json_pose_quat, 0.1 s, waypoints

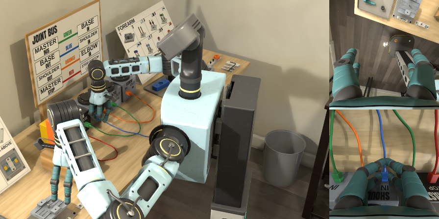R 481 -340 52, -5 1 -100, 27 96 0, 0, tips 18 -2 131, 19 7 132, -19 14 130, -19 -12 130. L 301 330 313, 0 0 -100, 0 -100 0, 112, tips 19 66 131, 19 -66 131, -19 -66 131, -19 66 131. Base. Camera -185 1251 1221, 20 -81 -55, -97 -25 2
{"right": {"position": [0.481, -0.340, 0.052], "rotation": [0.025, -0.138, -0.990, -0.002], "gripper": 0.000, "thumb": [0.018, -0.002, 0.131], "index": [0.019, 0.007, 0.132], "middle": [-0.019, 0.014, 0.130], "ring": [-0.019, -0.012, 0.130]}, "left": {"position": [0.301, 0.330, 0.313], "rotation": [0.000, -1.000, 0.000, -0.001], "gripper": 0.112, "thumb": [0.019, 0.066, 0.131], "index": [0.019, -0.066, 0.131], "middle": [-0.019, -0.066, 0.131], "ring": [-0.019, 0.066, 0.131]}, "base": [0.000, 0.000, 0.000]}

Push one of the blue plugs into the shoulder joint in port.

{"right": {"position": [0.493, -0.344, 0.051], "rotation": [0.021, -0.138, -0.990, -0.002], "thumb": [0.018, 0.024, 0.114], "index": [0.019, -0.030, 0.103], "middle": [-0.019, -0.021, 0.108], "ring": [-0.019, 0.022, 0.108]}, "left": {"position": [0.303, 0.330, 0.312]}, "base": [0.001, 0.000, 0.000]}
